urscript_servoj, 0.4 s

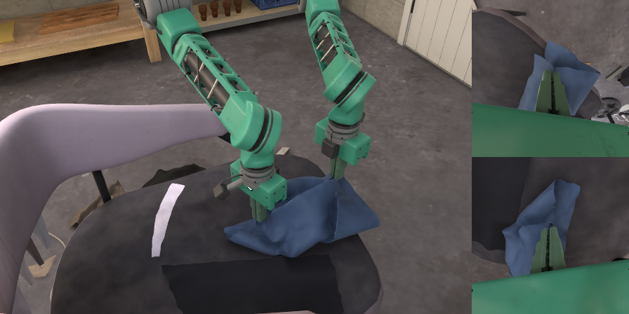R joints -28 22 29 25 153 92 52, 503 29 507, 0 0 -100, -78 -62 0, 2. L joints -3 -23 48 63 34 -106 -20, 411 215 516, 0 0 -100, 83 56 0, 2. Torso joints 111. Base. Camera 1064 -16 1171, -76 1 -65, 6 100 -7
servoj([-0.4810, 0.3898, 0.5060, 0.4414, 2.6732, 1.5974, 0.9014]) # right
rq_move(250) # right
servoj([-0.0499, -0.4028, 0.8295, 1.0962, 0.5847, -1.8459, -0.3408]) # left
rq_move(250) # left
set_torso([0.111])
set_base([0.000, 0.000, 0.0000])

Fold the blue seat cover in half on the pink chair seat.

servoj([-0.5053, 0.4494, 0.3913, 0.4058, 2.7240, 1.4712, 0.9100]) # right
rq_move(242) # right
servoj([-0.0324, -0.3754, 0.7431, 1.0420, 0.5089, -1.6931, -0.3549]) # left
rq_move(255) # left
set_base([0.000, 0.000, 0.0001])
